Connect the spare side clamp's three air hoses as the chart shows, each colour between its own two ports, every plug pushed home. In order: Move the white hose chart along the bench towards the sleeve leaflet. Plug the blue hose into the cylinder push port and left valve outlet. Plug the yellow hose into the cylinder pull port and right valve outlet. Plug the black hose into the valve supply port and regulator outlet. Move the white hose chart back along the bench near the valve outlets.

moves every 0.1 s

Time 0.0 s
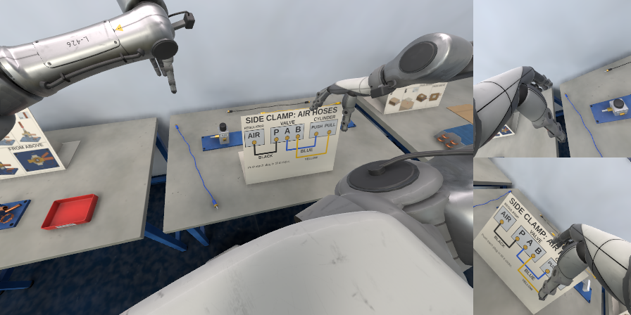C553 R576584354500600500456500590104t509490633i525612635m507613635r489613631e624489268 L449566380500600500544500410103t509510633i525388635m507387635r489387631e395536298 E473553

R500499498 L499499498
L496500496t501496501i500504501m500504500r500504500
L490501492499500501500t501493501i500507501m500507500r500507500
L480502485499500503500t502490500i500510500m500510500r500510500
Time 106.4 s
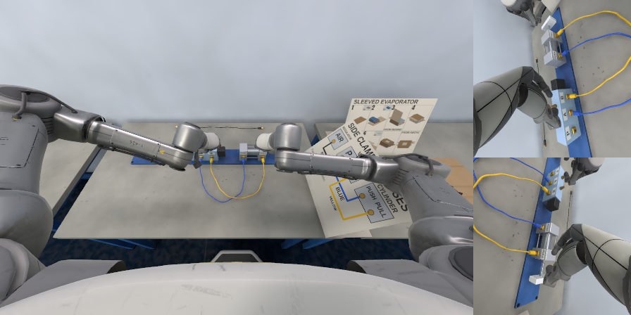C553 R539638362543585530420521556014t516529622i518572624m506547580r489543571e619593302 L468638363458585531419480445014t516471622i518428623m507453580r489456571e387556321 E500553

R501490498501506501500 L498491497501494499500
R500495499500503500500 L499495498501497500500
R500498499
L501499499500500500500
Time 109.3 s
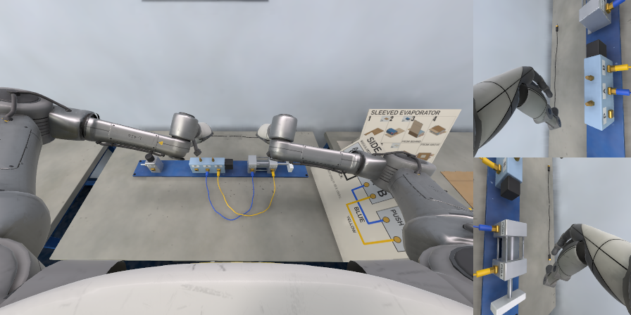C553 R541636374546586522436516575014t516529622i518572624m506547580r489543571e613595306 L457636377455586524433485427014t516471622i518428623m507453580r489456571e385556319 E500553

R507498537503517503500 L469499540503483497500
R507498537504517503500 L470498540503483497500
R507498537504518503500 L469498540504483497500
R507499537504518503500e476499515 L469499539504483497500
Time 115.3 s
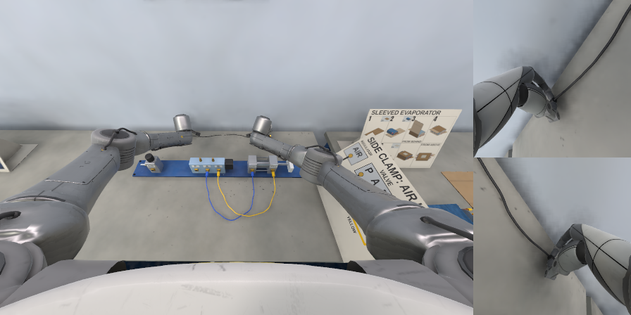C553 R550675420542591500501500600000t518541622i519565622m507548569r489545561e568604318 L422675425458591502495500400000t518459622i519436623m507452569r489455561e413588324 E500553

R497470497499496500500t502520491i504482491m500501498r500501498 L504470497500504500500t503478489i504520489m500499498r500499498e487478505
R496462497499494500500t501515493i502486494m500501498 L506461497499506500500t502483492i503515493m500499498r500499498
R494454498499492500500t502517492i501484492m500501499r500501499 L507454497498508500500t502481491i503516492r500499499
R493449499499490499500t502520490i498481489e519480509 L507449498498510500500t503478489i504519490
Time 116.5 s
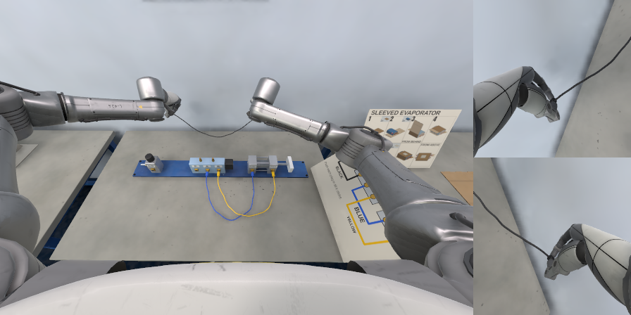C553 R533625407540590515457504590000t518541622i519565623m507549567r489547560e592589322 L421625410461590517454496411000t518459622i519436623m507451568r489453560e377548313 E500553

R469498457498490500500t505530483 L477498456498510500500t504470483
R469500456498491500500t505530483 L477500455498510500500t504470483e473487467
R468501455498490500500t505530483 L477500454498510500500t504470483
R469500455498490499500t505530483 L477500454498510500500t504470483
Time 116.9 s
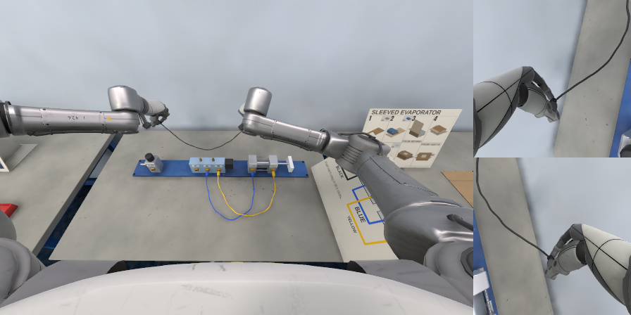C553 R519624388537591520444505583000t518542623i519565623m507549567r489547560e592593320 L412624392463590521441495420000t518459623i519436623m507451568r489453560e364542297 E500553

R469499456498491499500t505530482e489504500 L477500455498509500500t504470483
R469500456498491500500t505530482 L478500455498509500500t504470483
R469500456498490500500t505530483 L477500454498510500500t504470483
R470501456498490500500t505530483 L477500454498510500500t504470483
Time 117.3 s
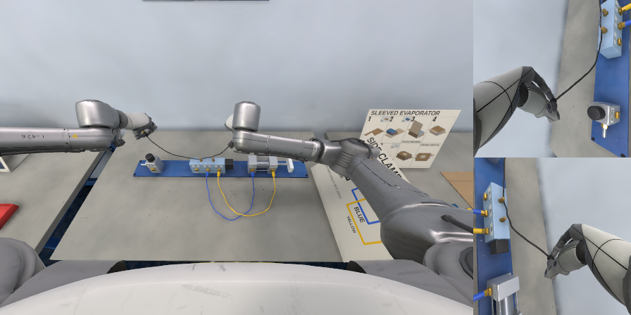C553 R505625370535591524433507574000t518542622i519565623m507549567r489547560e588596320 L402625373466591525430493429000t518459623i519436623m507451568r489453560e354537279 E500553

R469500456498490500500t505530483 L478500455498510500500t504470482
R469500456498490500500t505530482 L478500455498510500500t504470482
R470500457498490500500t505530482 L477500454498509500500t504470482
R470499457498491500500t505530483i506474484e475504503 L477500455498509500500t504470482
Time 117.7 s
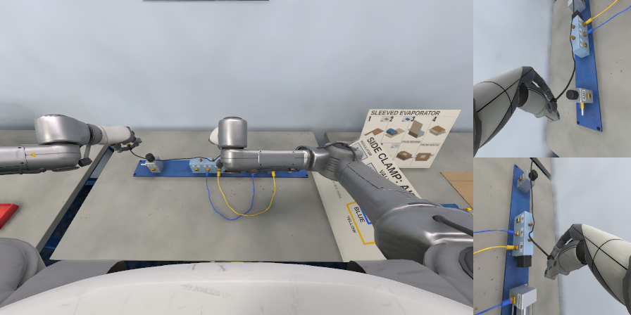C553 R491625352531591527422508563000t518542622i519565623m507549567r489547560e580601320 L392625354469591528420492441000t518459622i519436623m507451568r489453560e350530261 E500553

R469500457498490499500t505530483 L478501456498510500500t504470482
R467504460498489499500t505530483 L483505460498511500500t504470482
R464508467498488500500t505530482 L489509465498512500500t504470482
R466513480498486500500t504527484i505476486 L498514478498514501500t504470482
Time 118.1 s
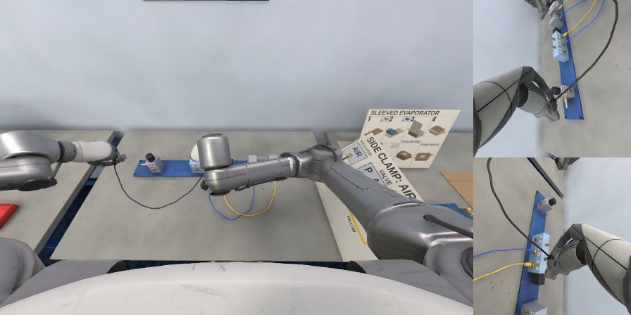C553 R476627336528591530414510549000t518542623i519565623m507549567r489547560e567603321 L384627338474591531411491455000t518459622i519436623m507451568r489453560e350524248 E500553

R469517493498484500500t503524486i504479488 L508519491498516501500t504470482
R472523506498482501500t504527484i505476486 L518524504497517501500t504470482
R474526514498482501500t504529483i505474484 L524526513497517501500t504470482
R475527518498483501500t504529483i504473483 L526526516498517501500t504470482e506512550
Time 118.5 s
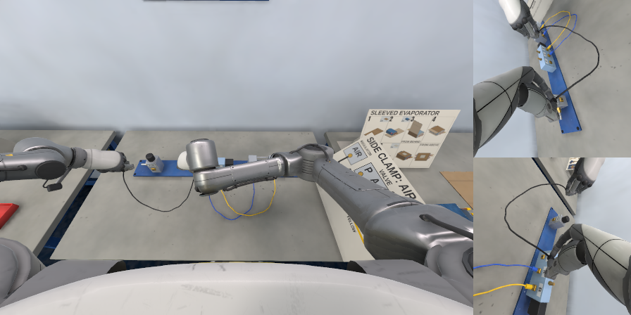C553 R462636337521592533404513526000t518542622i519565623m507549567r489547560e562602321 L390637339482592534403489478000t518459622i519436623m507451568r489453560e350527259 E500553

R477524517498484501500t504529483 L525523516498515501500t504470482e507513545
R483518513499488501500t504529483 L520517512499511500500t504470482e507514536
R490512509499492502500t505529483 L515512506499508500500t504470482e505511524
R496505504t505529483 L509504502t504470482
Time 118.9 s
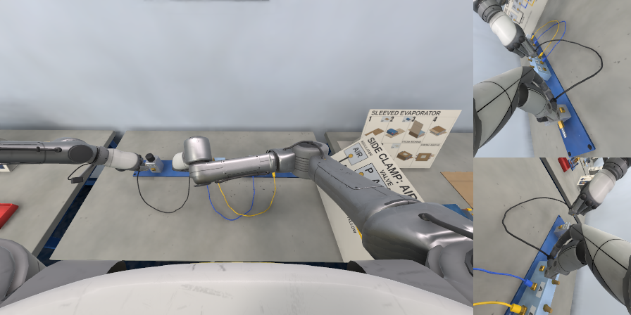C553 R454645343515593534401513507000t518542622i520565623m507549567r489547560e559600322 L398645344488593536401488497000t518459622i519436623m507451568r489453560e353531273 E500553

R500500502500499501500t505529483 L504500499t503475486i504523487m500500499
Rt504527484i504475485 Lt502480489i503518491m500499498r500499498
Rt504522488i503480489m500500499r500501499 Lt502485493i502512495
Rt503517492i502485493 Lt501486493i501512495r500500499
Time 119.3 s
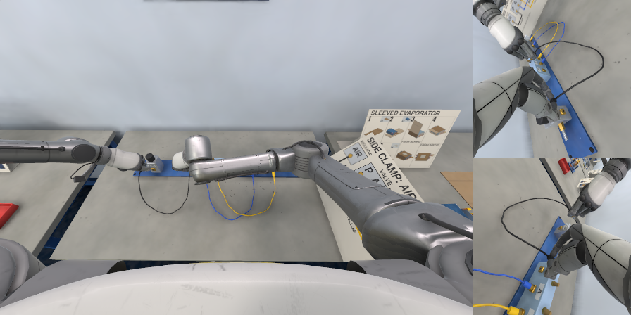C553 R453645344514593534401512506000t518542622i519565623m507549567r489547560e558600322 L399646345488593535401488497000t518459622i519436623m507450566r489453559e353532274 E500553

Rt502514493i501488495 Lt502486493m500501501r500500501
Lt502486494
Rm500500501r500499501 Lt501486494r500500501
R502499499 L502498499t501486494m500500501
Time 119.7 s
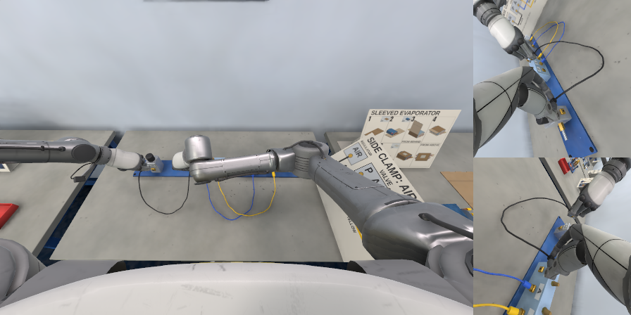C553 R453646344514593534401512506000t518541622i519565623m507549566r489547559e559600322 L399646344488593535401488497000t518459622i519436623m507451567r489453560e353532274 E500553

Lt501486493
Lt501486493
Lt501486493
Lt501486493
Lt501486494
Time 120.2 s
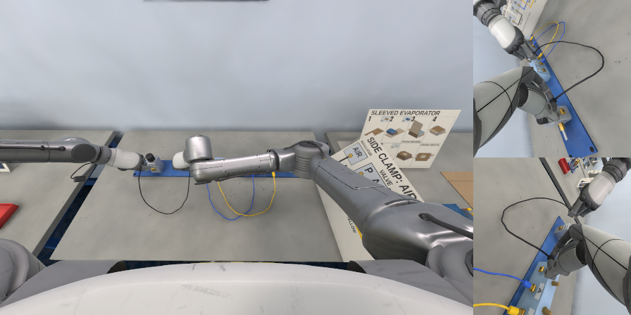C553 R453646344514593534401512506000t518541622i519565623m507549567r489547560e559600322 L399646345488593535401488497000t518459622i519436623m507451567r489453560e353532274 E500553

R501504498 L502504498t501486494
R501512497500500499500 L502512497500500501500t501486494
R502522497500500498500 L502522496500500503500t501485493
R502532496500500497500 L501531496501500504500t501485493e503518515
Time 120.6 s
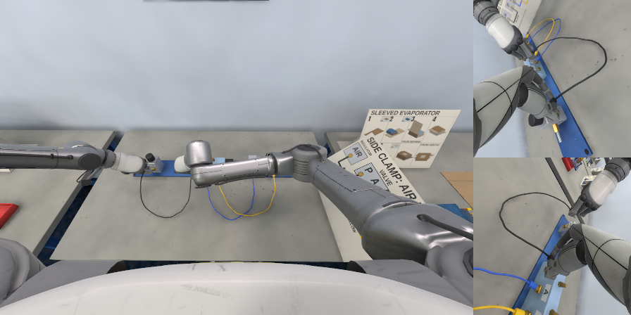C553 R454653343516593534401515506000t518541622i519565623m507549567r489547560e558602321 L399653344485592535401485497000t518459622i519436623m507451567r489453560e354534277 E500553

R501534496500500497500 L501534496501500504500t502482492i503515493e500528509
R501530497500500497500 L501531494501500503500t502480490i503518491
R501522498500500498500t503517492i503486493 L502522497502500502500t503477488i504520489
R502513502500500499500i503486494 L502513501t503474486i505523487
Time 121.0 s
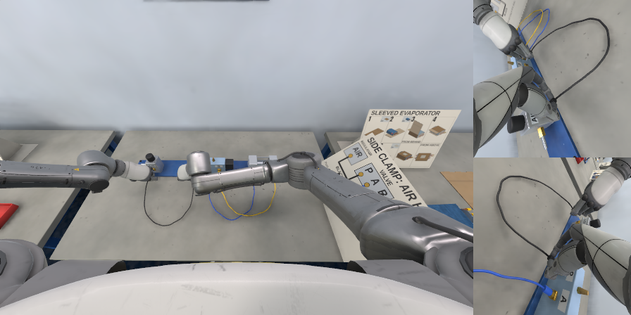C553 R454665343520592534402519506000t518542622i519565623m507549567r489547560e556607317 L399665343482592536402482497000t518459622i519436623m507451568r489453560e354546278 E500553

R502507506t503514493i502489495 L502507505501500501500t504471484i506525485
R502503508 L502503508t503472484i505525485
R502501506i501488495 L502501506t503477488i504520489m500500499
R501500502 Lt502482491i503515493m500499498r500499499
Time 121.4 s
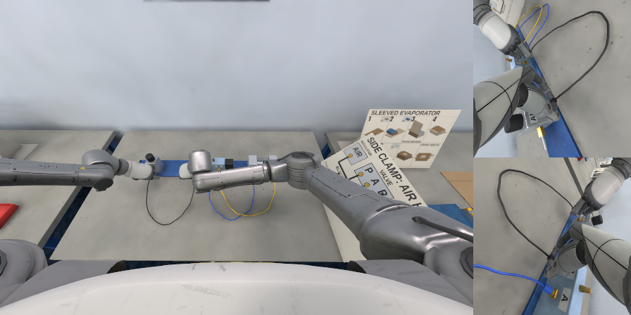C553 R454667345520592534402519506000t518541622i519565623m507549567r489547560e555607317 L399667346481591536402481497000t518459622i519436623m507451567r489453560e354548281 E500553

Lt501486493i501512495m500500499r500500499
Lt501486494i501512495
Lt502486494m500501501r500501501
Lt501486493
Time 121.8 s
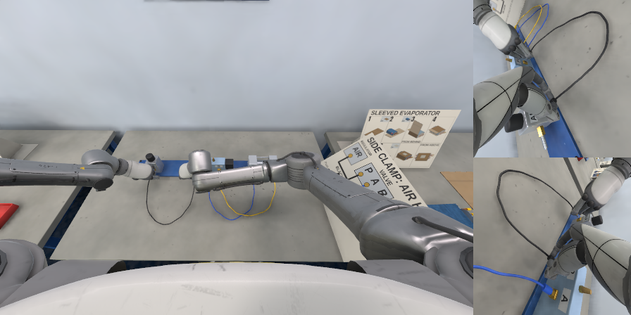C553 R454667346520592534402519506000t518541622i519565623m507549567r489547560e555607317 L399667346481591537402481497000t518459622i519436623m507451567r489453559e355548281 E500553

Lt501486493
Lt501486493
L502499499t501486493
R501499501 L502499501t501486493
R501499504 L502500503t501486493m500500501
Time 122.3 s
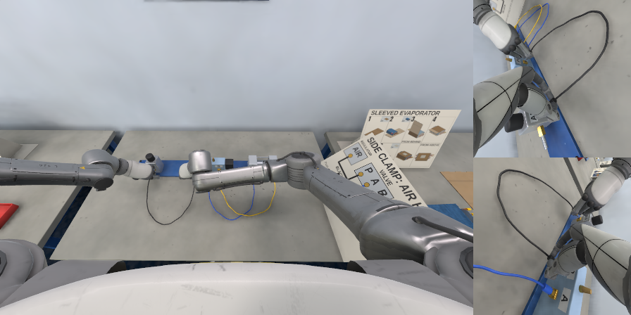C553 R454667346520592534402519506000t518541622i519565623m507549567r489547560e555607317 L399667347481591537402481497000t518459622i519436623m507452567r489453560e355548281 E500553

R501499504501500500500 L503500503t501486494
R500499503 L503500503t501486494
R500498503 L502499502t501486494
R501498504t503516493i502487494 L502499502t501485493
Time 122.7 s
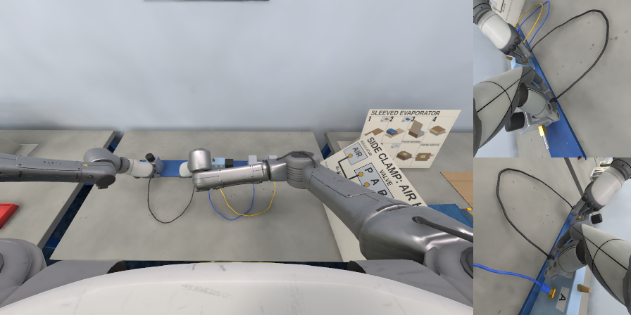C553 R454667348520592534402519506000t518541622i519565623m507549567r489547560e555606318 L399667349481591537402481497000t518459622i519436623m507452568r489453560e356548284 E500553

R502499504t503519491i503484492 L502499503t501486493
R502499504t504522489i504481490 L501499504t501484493i502513494
R502499504t504524487i504479488 L502499503500500500500t502481491i503516492
Rt504527485i505476486 Lt502478489i504519490
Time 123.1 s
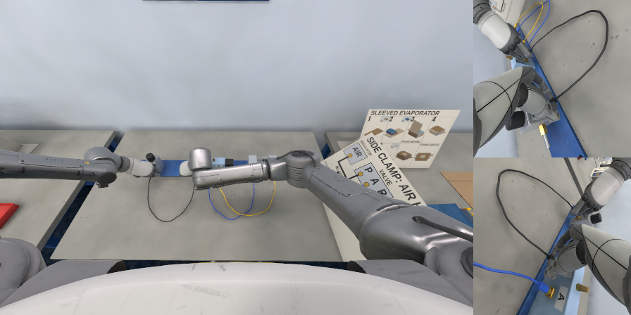C553 R454667349520592534402519506000t518542622i519565623m507549567r489547560e555606319 L399667350482591536402481498000t518459622i519436623m507452568r489453560e357547286 E500553

Rt505529483i506474484 L502499502t503476487i505522488
Rt505529483 Lt503473485i505524485
Rt505529483 Lt504470483i506527483
Rt505530483 Lt504470483
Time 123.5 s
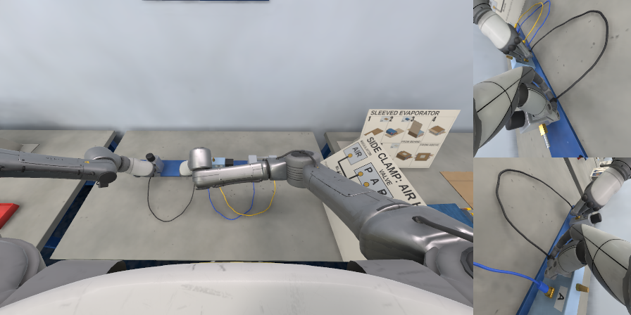C553 R454667349520592534402519506000t518542622i519565623m507549567r489547560e555606319 L399667350482591536402481497000t518459622i519436623m507452568r489453560e357547287 E500553

Rt505530483 Lt503470483
Rt505530483 Lt504470483
Rt505529483 Lt504470483
R502500501501500498500t505529483 L504499500501501501500t504470483
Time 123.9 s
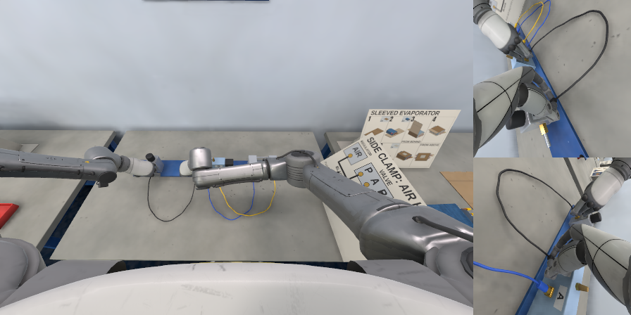C553 R454667349520592534402519506000t518542622i519565623m507549567r489547560e555606318 L399667350482591536402481497000t518458622i519436623m507452568r489453560e357547286 E500553

R502500502503500496500t505529483 L505499501502501504500t504471483
R501500504504499494500t505530483 L505499503503501506500t504470483
R501500506504499493500t505530483 L504499505505501507500t504470483
R502499508505499493500t505530482 L503498508505501507500t504470483
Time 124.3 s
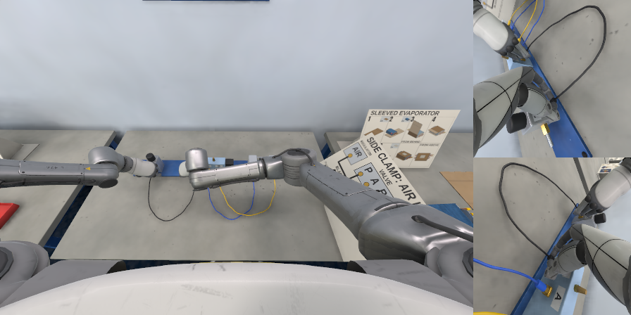C553 R454667350527588539404526506000t518542622i519565623m507549567r489547560e551604320 L399667351475588540404474498000t518459622i519436623m507452568r489453560e355554281 E500553

R502499510505499494500t505530482 L503498510505501506500t504470483
R502500511503500496500t505530483 L503499511504501504500t504470483
R502502511502500498500t504529484i506473482e493494503 L503500511t503470483
R502501511t504529484 L503499511t504471484i506527482
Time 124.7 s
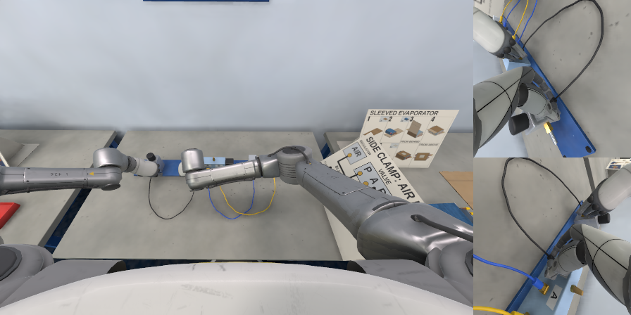C553 R454667353531585543405532506000t518541622i519565623m507549567r489547560e548602322 L399667354470585544405468497000t518459622i519436623m507452568r489453560e354558281 E500553

R502497509t504529484i506473483 L502496508t504470484
Rt504529484 L502496509t504470484
R502498509t503529484 Lt504470484
R503499509t503529484 L502498509t504470484
Rt503529484 Lt504470484
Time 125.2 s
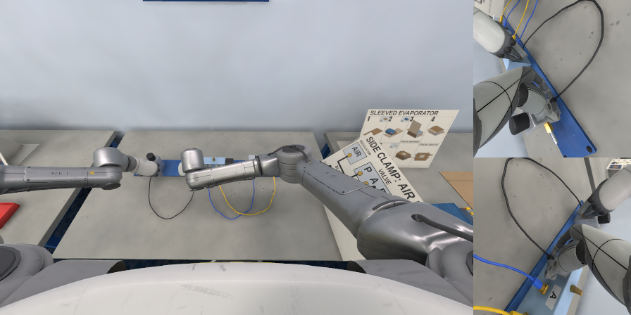C553 R454667353531585543405532506000t518541622i519565623m507549567r489547560e548602322 L399667354470585544405468497000t518459622i519436623m507452568r489453560e354557281 E500553

Rt503529484 Lt504470484
Rt503529484 Lt504470484
Rt503529484 Lt504470484
R503499507t503529484 L502498507t504470484
R503499504t503529484 L502498504t504470484
R502499501t503529484 L502498501t504470484
R503499498t503529484 L502498498t504470484
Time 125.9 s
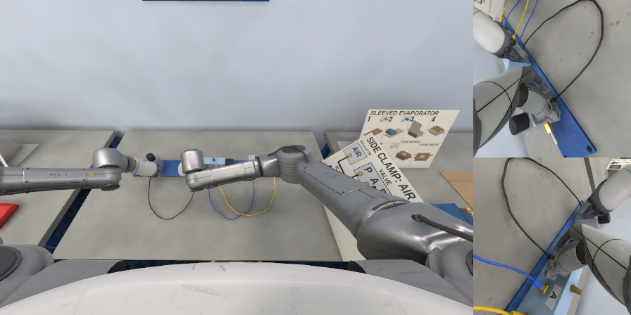C553 R454667352531585543405532506000t518541622i519564623m507549567r489547560e548602321 L399667353470585544405468497000t518459622i519436623m507452568r489453560e354557279 E500553

R503499497t504529484 L502498497t504470484
R503499497t504529484 L503498497t504470484
Rt504529484 Lt504470484
Rt504529484i506473482 Lt503472485i505524485
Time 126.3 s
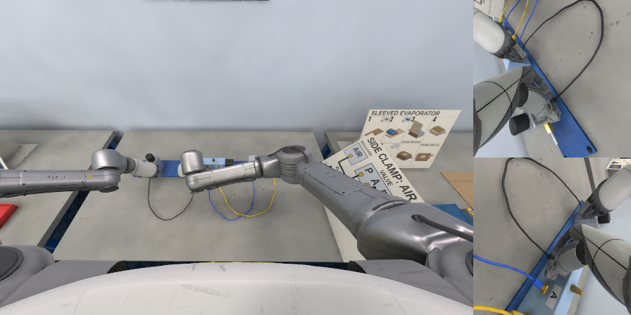C553 R454667350531584543405532506000t518542622i519565623m507549567r489547560e549602320 L400667351470584544405468497000t518459622i519436623m507452568r489453560e354557276 E500553

Rt504529484 Lt504470483i506526483
R502499498t502515493i503485492 L502498498t502484493i503515493
R502499499t500499500i500499500 Lt500501500i500501500
R501499499i500501500 L502499499i500499500
R501499500t500499500 L501500500t500501500
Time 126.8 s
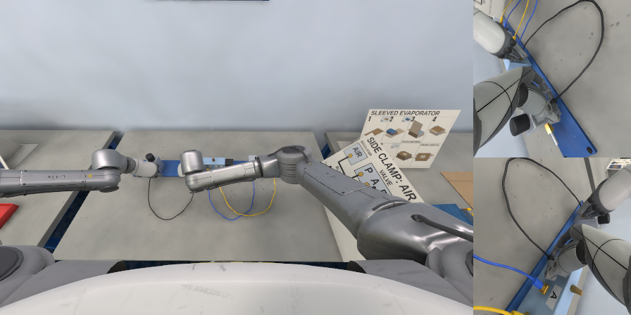C553 R454667351531584543405532506002t518540622i519566623m507549567r489547560e548602320 L399667352470584544405468497002t518462623i519435623m507452568r489453560e353558277 E500553

R501500501t500499500i500501500 Li500499500
Ri500501500 Lt500501500i500499500
R501499500t499495500i499505500m500500501 L501499500t499505500i499495500m500500501
Rt498489500i498509500m500499506r500498505 Lt498510499i498491500m500501506r500502505
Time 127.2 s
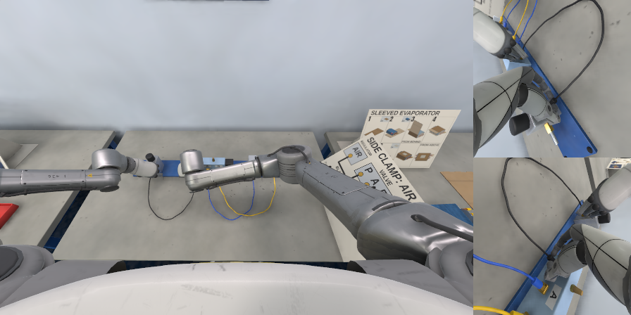C553 R454667351532584543406532506006t517537622i518570623m507549568r489546560e548602320 L399667352470585544405468497006t517464623i518432623m507452568r489453560e353558277 E500553

R500495497i499506500m500498508r500497507 L502497498i499493500m500502508r500503507
R498489492t499495500i500502500m500498508r500498508 L503494496t499504500i499497501m500502508r500502508
R499483490500501500500i500498500m500500506r500499506 L503492494i500501500m499500506r500501506
R502479491500501501500m500500505r500500504 L503491494i500502500r500500504
